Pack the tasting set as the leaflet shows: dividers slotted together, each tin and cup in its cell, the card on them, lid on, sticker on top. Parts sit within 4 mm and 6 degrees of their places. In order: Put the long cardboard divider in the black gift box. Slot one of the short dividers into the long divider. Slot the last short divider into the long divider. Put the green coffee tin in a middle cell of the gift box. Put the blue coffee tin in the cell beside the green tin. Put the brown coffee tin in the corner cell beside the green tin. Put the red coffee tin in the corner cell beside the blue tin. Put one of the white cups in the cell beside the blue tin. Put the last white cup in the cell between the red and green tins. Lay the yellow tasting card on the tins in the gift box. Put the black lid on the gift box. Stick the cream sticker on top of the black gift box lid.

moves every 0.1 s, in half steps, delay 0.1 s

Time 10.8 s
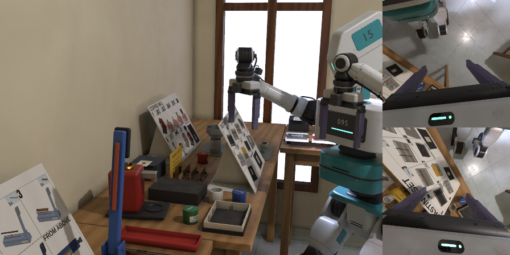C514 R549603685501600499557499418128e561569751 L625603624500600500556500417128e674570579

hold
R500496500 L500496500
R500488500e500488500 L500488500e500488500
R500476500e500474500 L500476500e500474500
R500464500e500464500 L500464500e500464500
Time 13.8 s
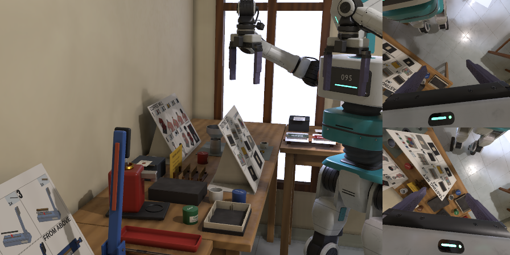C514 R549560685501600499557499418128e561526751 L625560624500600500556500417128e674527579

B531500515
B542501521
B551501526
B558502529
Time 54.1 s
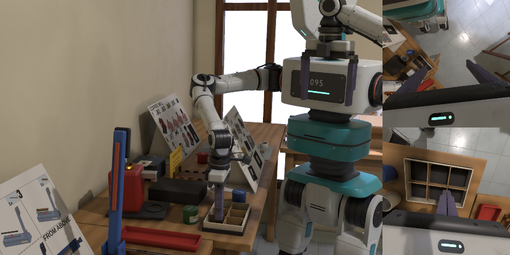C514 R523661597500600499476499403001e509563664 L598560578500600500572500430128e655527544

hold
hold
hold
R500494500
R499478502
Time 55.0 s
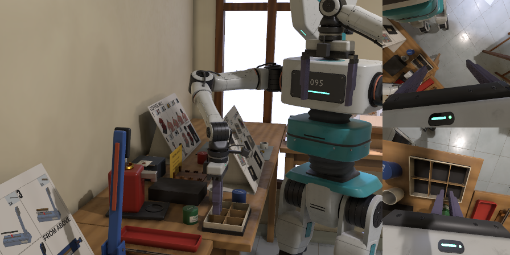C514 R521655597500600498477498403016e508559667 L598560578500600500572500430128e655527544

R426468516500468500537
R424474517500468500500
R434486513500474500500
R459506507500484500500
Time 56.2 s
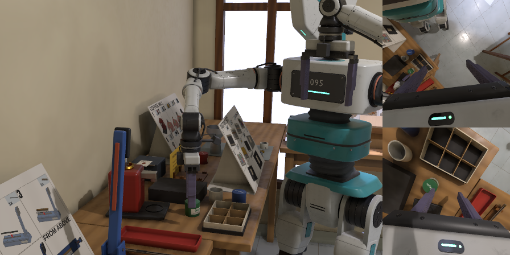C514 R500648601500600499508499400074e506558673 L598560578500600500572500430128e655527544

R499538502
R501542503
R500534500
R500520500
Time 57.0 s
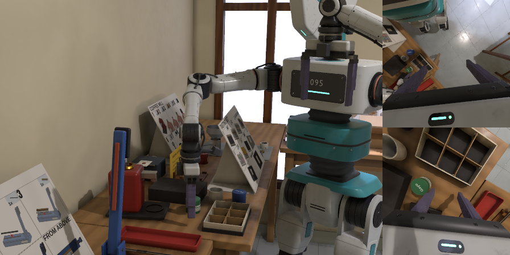C514 R500657602500600499508499400074e506563672 L598560578500600500572500430128e655527544

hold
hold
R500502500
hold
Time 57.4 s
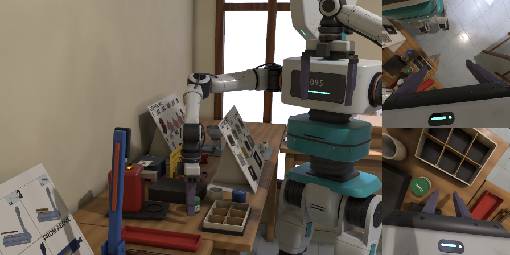C514 R500657602500600499508499400044e506563672 L598560578500600500572500430128e655527544

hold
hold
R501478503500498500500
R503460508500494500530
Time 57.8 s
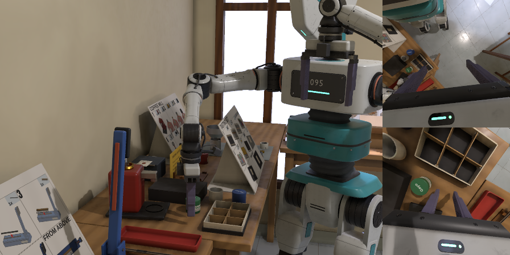C514 R500657602500600499508499400044e506563672 L598560578500600500572500430128e655527544

R502458519500480500500
R503470532501466498500
R504478539501456498500e490480544
R503484546500450500500e490482544
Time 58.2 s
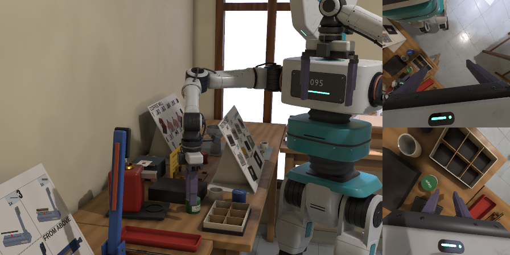C514 R500649607500600498527498404053e504559677 L598560578500600500572500430128e655527544

R504488548500448500500e491488547
R506490549501448498500e493494548
R503488546501450498500e495492544
R503492541502456501500
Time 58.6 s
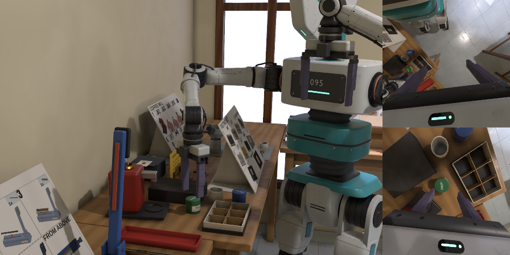C514 R501646617501600498562498422074e502556688 L598560578500600500572500431128e655527544

R503508528502472501500
R502524514501486498500
R500518504500494500500
hold
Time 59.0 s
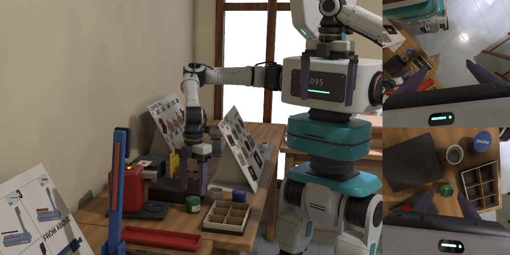C514 R502648622501600499576498435074e502556694 L598560578500600500572500430128e655526544

R500500500
hold
hold
R501520498
R502538496501500498500
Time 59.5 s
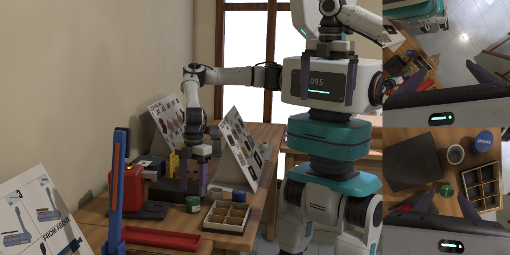C514 R502648622501600499576499435074e502556694 L598560578500600500572500430128e655526544

R501542498
R500534500
R499520502
hold
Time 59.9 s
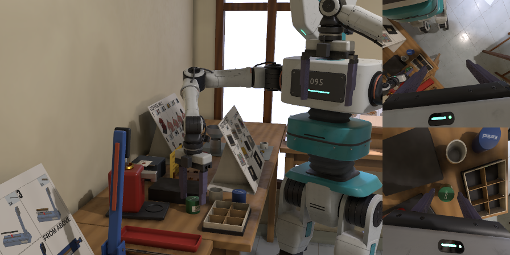C514 R502656622502600499576498435074e502560692 L598560578500600500572500430128e655526544

hold
R500498500500500500470
R500500500
hold
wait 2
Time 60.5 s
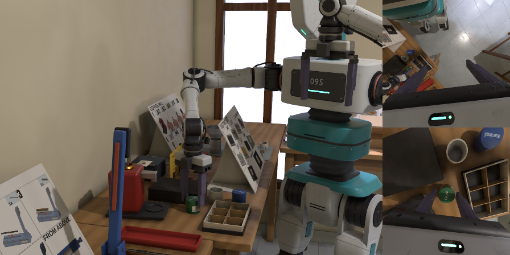C514 R502657622501600499576498435053e502560692 L598560578500600500572500430128e655526544

hold
hold
R500500500500500500493
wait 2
R504482497500502500500
R511464492500504500500
R530456479500512500500
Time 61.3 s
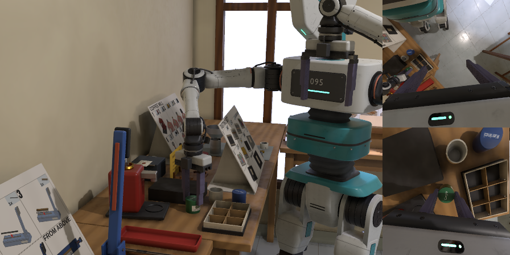C514 R502656622502600499576498435051e502560692 L598560578500600500572500430128e655526544

R550460464500520500500
R560462451500524500500
R562466447500526500500
R560466451500526500500
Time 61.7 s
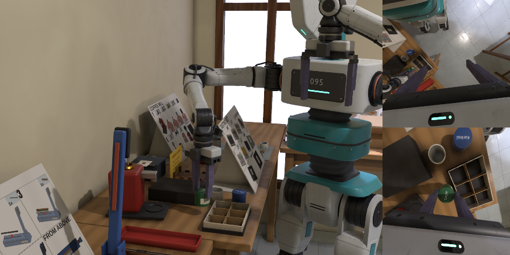C514 R510648616501600499568498427051e503556686 L598560578500600500572500430128e655526544

R554470455500524500500
R539488469500516500500
R522506482498508499500
R508510493
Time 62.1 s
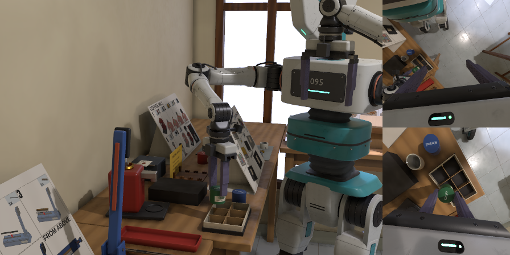C514 R523641605500600499553499415051e505554676 L598560578500600500572500430128e655526544

hold
hold
hold
hold
R498512499
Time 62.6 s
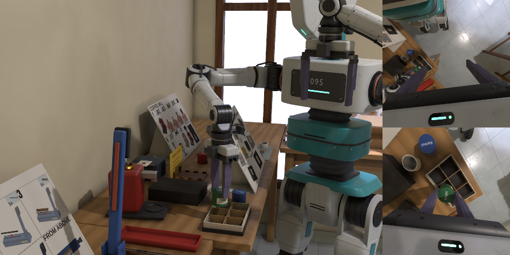C514 R524643605501600498552498414051e505555675 L598560578500600500572500430128e655526544

R496526498
R496536498
R498538499
R498538499500500500500
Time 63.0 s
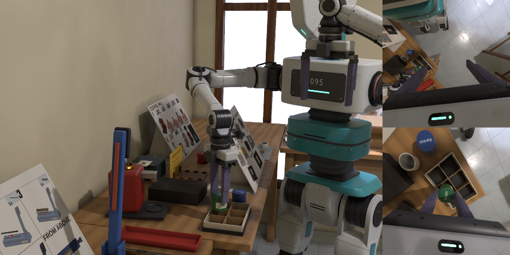C514 R524647604501600499552498414051e505558674 L598560578500600500572500430128e655526544

R500538500
R500528500
R500518500500500500515
R500508500500500500507
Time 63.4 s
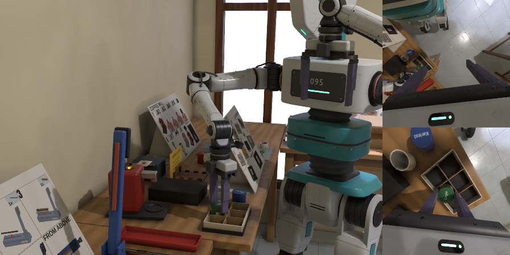C514 R523655604501600499552499414051e506562673 L598560578500600500572500430128e655526544

hold
R500500500
hold
hold
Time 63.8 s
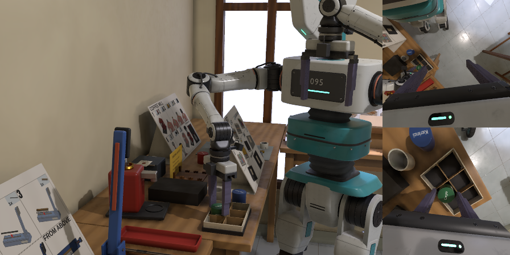C514 R523656604501600499552499414066e506562673 L598560578500600500572500430128e655526544

hold
hold
R501480503
R504460506500500500516
R513456524
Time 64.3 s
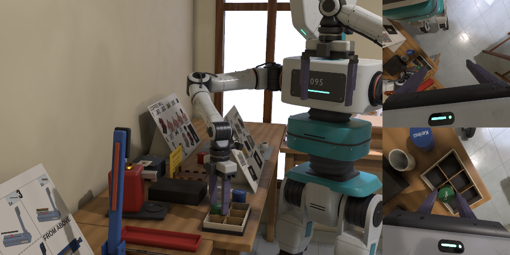C514 R523655604501600499552498414058e506562673 L598560578500600500572500430128e655526544

R525464547500498500500
R537476568500496500500
R546486581502496501500
R551490585503496499500
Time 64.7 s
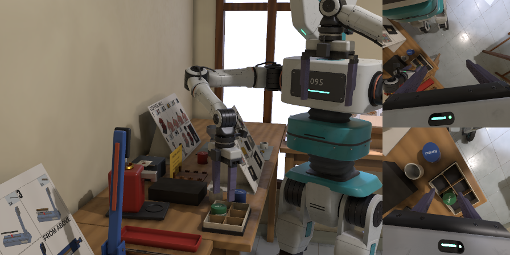C514 R529647614500600498553498415074e503557682 L598560578500600500572500430128e655526544

R551490585501496498500
R549492585501496498500
R545496578503496499500
R531510552
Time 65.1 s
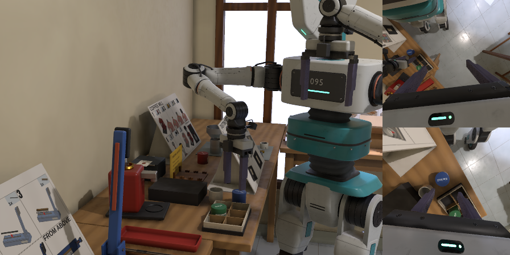C514 R539645633501600498556498417074e502556695 L598560578500600500572500430128e655526544

R515524525
R505518509
R501506503500498500500
hold
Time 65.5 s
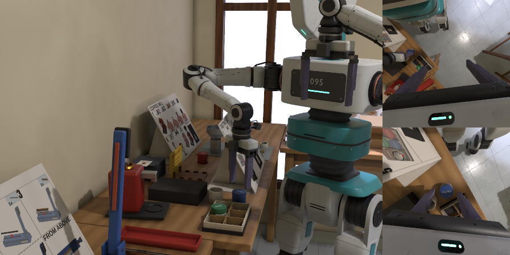C514 R544648640501600499556499417074e502558699 L598560578500600500572500431128e655526544

hold
hold
R498522499
R497544496
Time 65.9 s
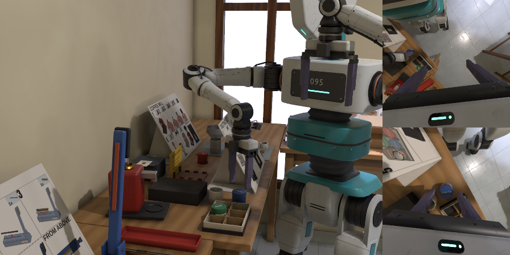C514 R544648640501600499557499418074e502558699 L598560578500600500572500430128e655526544

R499546497
R499534497
R500518500
R500506500
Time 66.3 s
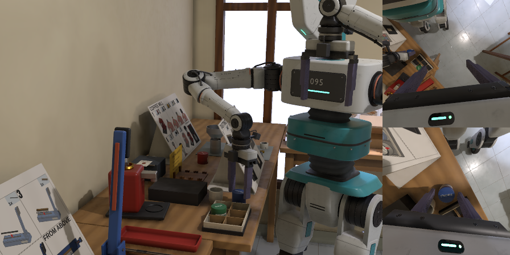C514 R543657640501600499557499418074e502563697 L598560578500600500572500430128e655526544

hold
R500500500500500500470
R501500498
hold
hold
